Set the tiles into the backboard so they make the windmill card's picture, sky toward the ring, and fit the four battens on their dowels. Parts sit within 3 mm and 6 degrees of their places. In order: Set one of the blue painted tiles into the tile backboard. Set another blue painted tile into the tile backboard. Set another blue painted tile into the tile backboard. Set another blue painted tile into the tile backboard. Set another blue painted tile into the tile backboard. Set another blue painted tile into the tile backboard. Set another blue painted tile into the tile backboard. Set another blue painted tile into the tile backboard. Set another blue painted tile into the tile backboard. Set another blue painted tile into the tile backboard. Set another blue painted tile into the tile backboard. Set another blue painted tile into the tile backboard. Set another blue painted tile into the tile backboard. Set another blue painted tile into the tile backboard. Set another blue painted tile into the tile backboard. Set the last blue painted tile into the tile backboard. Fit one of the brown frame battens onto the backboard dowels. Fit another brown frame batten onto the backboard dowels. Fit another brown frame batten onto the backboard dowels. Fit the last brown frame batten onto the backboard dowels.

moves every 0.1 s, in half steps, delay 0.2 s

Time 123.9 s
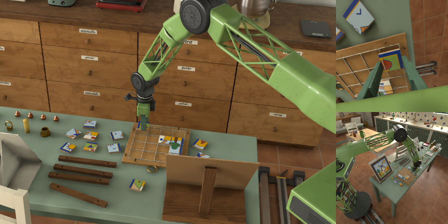C536 R492812639499600498513502599049e540653594

hold
hold
R503508499
R503514499
R501518498
R500516500
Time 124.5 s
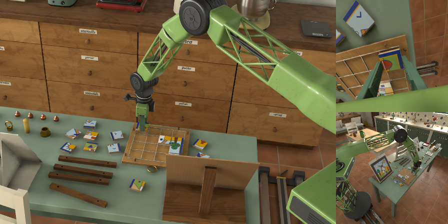C536 R492813639499600497513503599049e540655594

R500512500
R502508501500500500515
R500504500500500500510
hold
hold
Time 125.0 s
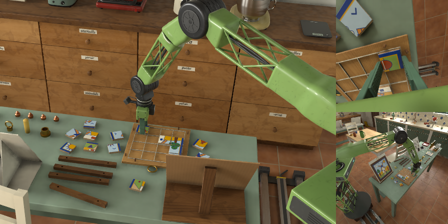C536 R492817639499600498513503599052e540657594

hold
hold
R500494500
R500486500
R497476498500504500500
R488474497500512500500
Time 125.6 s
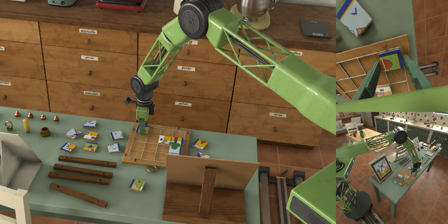C536 R492815639499600497513503599059e540656594

R471478493500530500500
R455488489500548500500
R441496484500562500500
R435500485500570500500
R431502485500574500500
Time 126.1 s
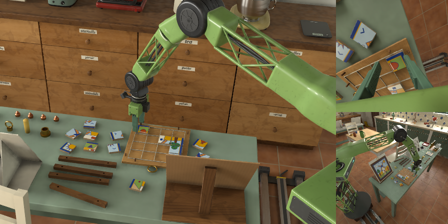C536 R483811636498600498545503589059e536655590

R428504481500574500500
R433508482500568500500
R441510484500560500500
R459510489500544500500
R477508494502524501500
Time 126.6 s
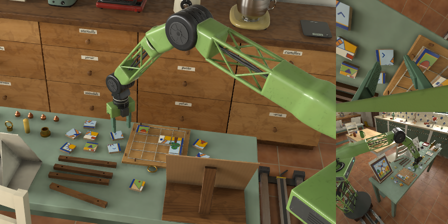C536 R465812632498600499590502544059e528664583

R491502499
R498502499500502500500
hold
hold
hold
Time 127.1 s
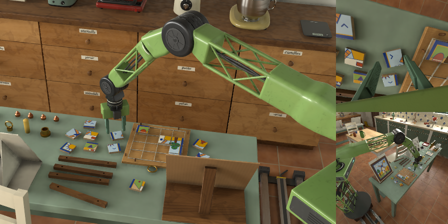C536 R462813632498600500594502533059e526667582

R504510498500502500500
R507522497500504500500
R507528497
R504526498500502500500
R503518499
R500508500
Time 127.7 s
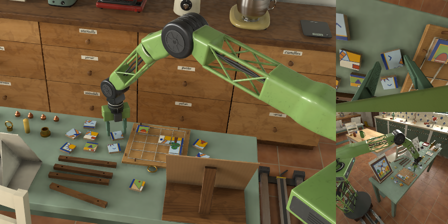C536 R463818631498600500595502531059e526670583

hold
R500500500500500500486
hold
hold
hold
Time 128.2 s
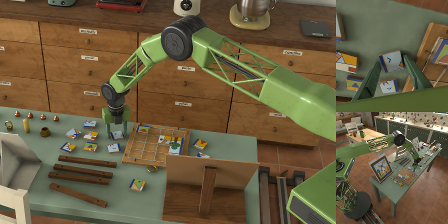C536 R463820631498600500595502531054e526671583

R500498500
R500488500500500500494
R500476500
R500464500
R498458499
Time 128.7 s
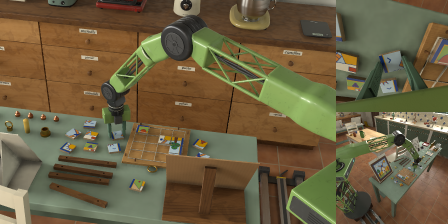C536 R463818631498600500595502531049e526669583

R498466499
R498478499
R498492499
hold
hold
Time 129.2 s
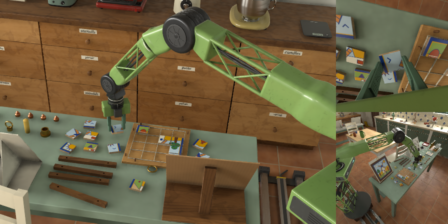C536 R463810631498600500595502531049e527663582

hold
R507500497500496500500
R517500489500490500500
R539500473500476500500
R563500456500460500500
R581498441500448500500
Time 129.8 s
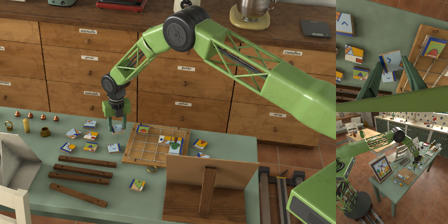C536 R465810629498600500593502536049e528659581

R592500431500440500500
R596500429498438499500
R596498432498438499500
R593502432498438499500
R591504433499438497500
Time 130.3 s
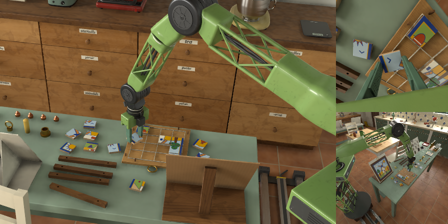C536 R489810612497600499563502578049e532642579

R583506440499444497500
R569508450498454499500
R547508466498470499500
R524504482500484500500
R509502494
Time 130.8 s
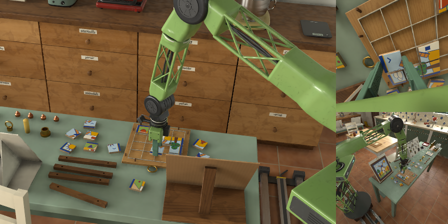C536 R511812596498600498518502598049e534636578

R503504499
hold
hold
hold
R499508502
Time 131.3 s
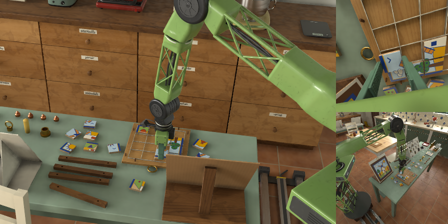C536 R512812595498600498513502599049e534636578

R501514503
R501518503
R500516500
R500512500
R499506502500500500515
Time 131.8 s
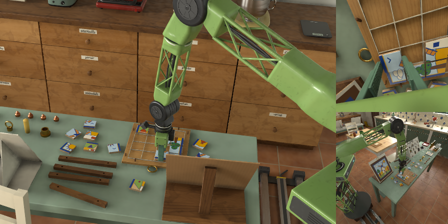C536 R512816595499600498513502599049e534639579

R499502502500500500510
hold
hold
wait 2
R500494500
R501486498
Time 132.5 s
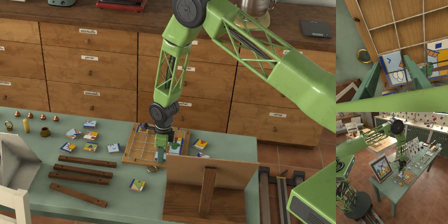C536 R512817596499600498513502599059e533640579

R508478496
R518474491500498500500
R548478479500496500500
R575488466498494499500
R597496456498492499500
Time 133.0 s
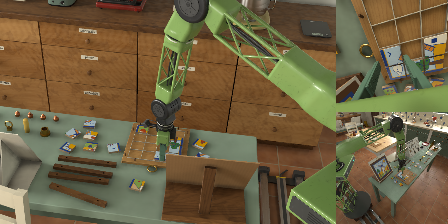C536 R517812593498600498512502599059e536634579

R607502451500490500500
R604506452500490500500
R591510457500492500500
R559510472
R530508484498498499500
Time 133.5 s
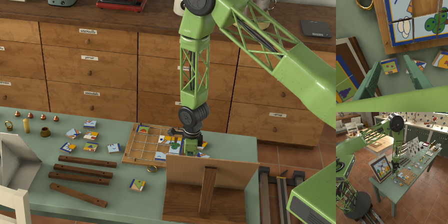C536 R544812581498600498504502600059e541632584

R511506495
hold
R499502502
hold
hold
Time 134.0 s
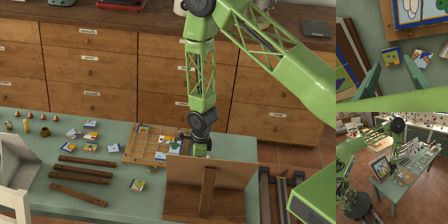C536 R548814580499600497503503600059e542634586

hold
R501508503
R501520503
R501528503
R499526502
R500518500
R500510500
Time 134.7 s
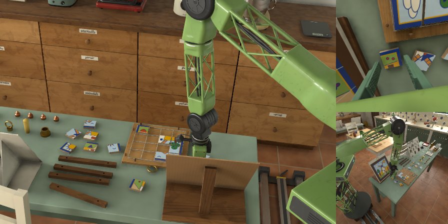C536 R548818580499600497503503600059e541639587

hold
hold
R500500500500500500486
hold
hold
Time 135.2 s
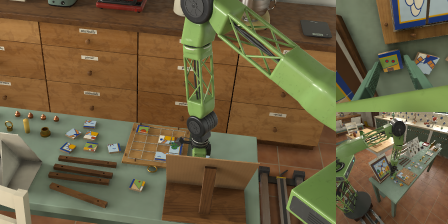C536 R548820580499600497503503600059e540640588

hold
R500498500
R500488500500500500494
R500476500
R501464498
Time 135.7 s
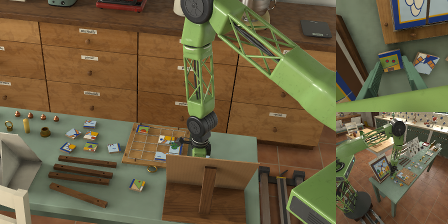C536 R548819580499600497503503600049e540639587

R501460498
R500468500
R500480500
R500492500
hold
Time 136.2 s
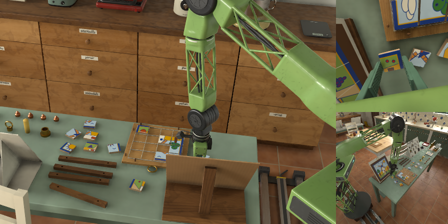C536 R548811580499600498503502600049e543631585

hold
hold
R498498506500506500500
R495498518500516500500
R487500542500536500500
R478502565500558500500
